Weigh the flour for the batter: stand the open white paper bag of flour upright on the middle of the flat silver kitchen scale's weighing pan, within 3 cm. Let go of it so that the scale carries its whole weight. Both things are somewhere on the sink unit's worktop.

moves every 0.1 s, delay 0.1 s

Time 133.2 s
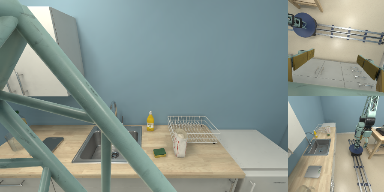C521 R375645289500600500400500501176e459481264

hold
B500502500
B500509500
B500519500
B500529500
B500537500
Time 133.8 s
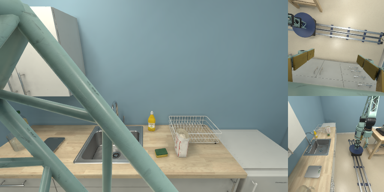C521 R375645289499600500400499501176e460481264

B500544500
B500551501
B500558501
B500562500
B500565500
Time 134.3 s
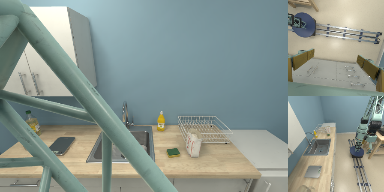C521 R375645289500600500400500501176e459481264

B500567500
B500568500
B500568500
B501566501
B501562501
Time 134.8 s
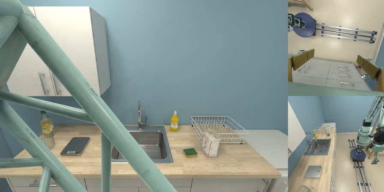C521 R375645289500600500400500501176e462481264

B500557500
B500551500
B500545500
B500537500
B500529500
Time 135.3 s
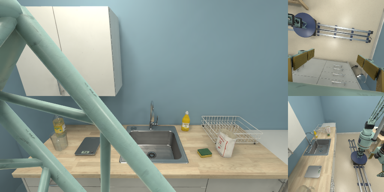C521 R375645289500600500400500501176e459481264

B500519501
B500510500
hold
hold
hold
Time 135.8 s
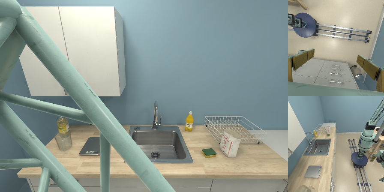C521 R375645289500600500400500501176e459481263

hold
R501500501
R504501503499501500500
R510502507498503499500
R520504515496507499500
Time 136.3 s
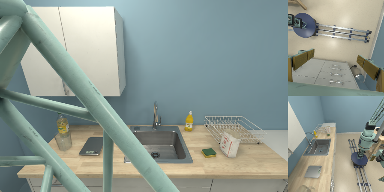C521 R376645290500600499400500502176e459481264

R531504522494510499500
R540505527492513500500
R545504530491514500500
R548503531492514500500
R549502530492515500500
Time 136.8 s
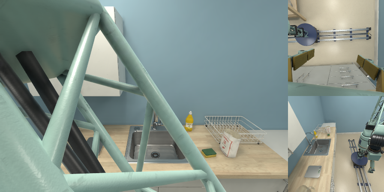C521 R395647302499599487403501522176e467478275

R549502529493515500500
R549502529494514500500
R550501528495514501500
R550501527496515501500
R550500527496515501500
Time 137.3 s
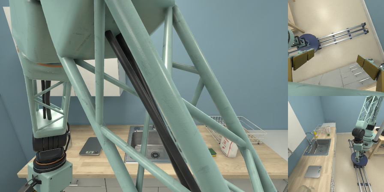C521 R421648317490597477412502548176e484474289

R550499527497514501500
R551500527497514501500
R551500526497515501500
R550499526498515501500
R551499526498515501500
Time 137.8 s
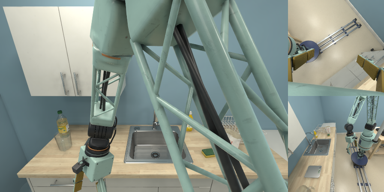C521 R447648331477594475429501570176e503470299

R551499526498515501500
R551500526499515501500
R551499525499515501500
R551499524499515501500
R551499526499515501500
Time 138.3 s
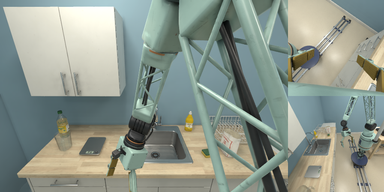C521 R477647346464591481454501589176e527467307

R551499525499515502500
R552499525500516502500
R552500525500516501500
R551499524500516501500
R551500524500515501500
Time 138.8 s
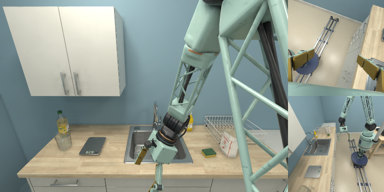C521 R501646357455588490478500598176e544467311

R552500524500515502500
R552499524500516502500
R553499524501516502500
R553499524501516501500
R552500524501516501500
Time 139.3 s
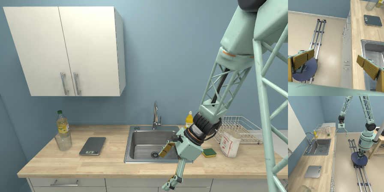C521 R531646370447585505510500600176e567468313

R552500524501516501500
R552500524502516501500
R552499524502516501500
R552499524502516501500
R553499524502516501500
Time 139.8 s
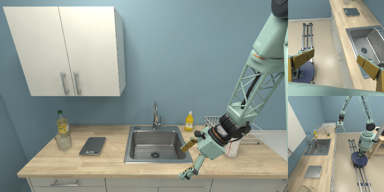C521 R559645382447582522538499593176e584471313

R553500524502516501500
R553500524502516500500
R552500524502517500500
R552499525502517500500
R553499524502517500500
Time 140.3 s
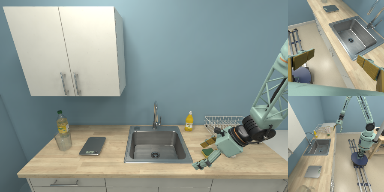C521 R584645393452580537560500580176e596474312

R553500525502516500500
R553500525502516500500
R553500525502517499500
R552500525503517499500
R552500525503517499500
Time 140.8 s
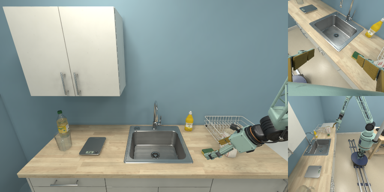C521 R612645404462578550580500560176e608478312

R553501525502517499500
R553499525502517499500
R552500526503517499500
R552501527503517499500
R552501527502517499500
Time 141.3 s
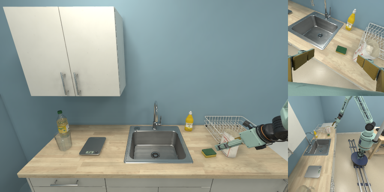C521 R640646416477576561594501535176e617483313

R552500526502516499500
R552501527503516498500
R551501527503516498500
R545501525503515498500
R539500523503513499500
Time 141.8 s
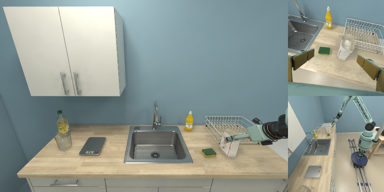C521 R667647429493575566600501509176e625489317

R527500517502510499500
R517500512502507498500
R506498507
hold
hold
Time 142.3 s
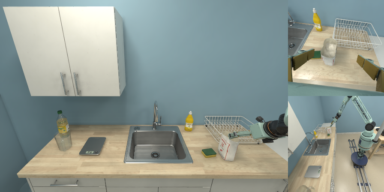C521 R677647434501573568600501497176e628493320

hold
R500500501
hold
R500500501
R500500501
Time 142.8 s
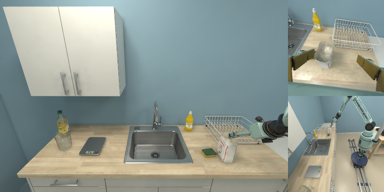C521 R677647435502573568600500497176e627493321

hold
hold
R495501501500501500500
R489503502
R478506504500503500500
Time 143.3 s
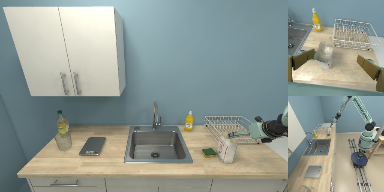C521 R675647435503573568600500496176e626493321

R472509506500504500500
R473514507499504500500
R480519508
R488530511500501500500
R493540513
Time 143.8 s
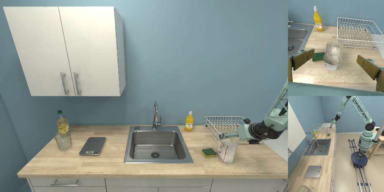C521 R664656440506573568600500491176e621496329

R497547516
R498547515
R498541513
R499532511
R500520507
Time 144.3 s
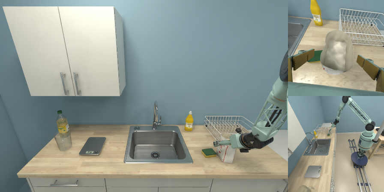C521 R663678447506573568600500491176e626512343

R500512504
hold
R500501501
hold
R500500500
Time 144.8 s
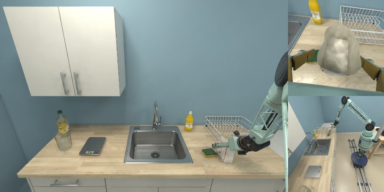C521 R663681448506573568600500491176e627515345

hold
hold
hold
R500499499
hold
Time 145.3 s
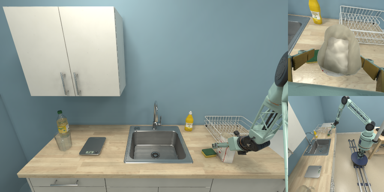C521 R663681448506573568600500491176e627515345

hold
R500501500
hold
R500500500500500500460
R500500500500500500460
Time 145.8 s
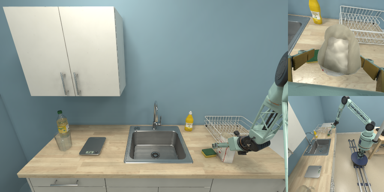C521 R663681447506573568600500491176e627515344

R500500500500500500460
R500500500500500500460
R500500500500500500460
R500500500500500500460
R500500500500500500460
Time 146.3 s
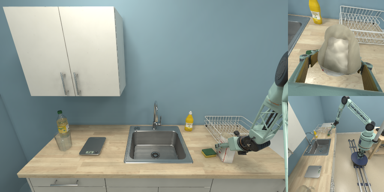C521 R663681447506573568600500491111e627515344

R500500500500500500460
R500500500500500500471
hold
hold
hold
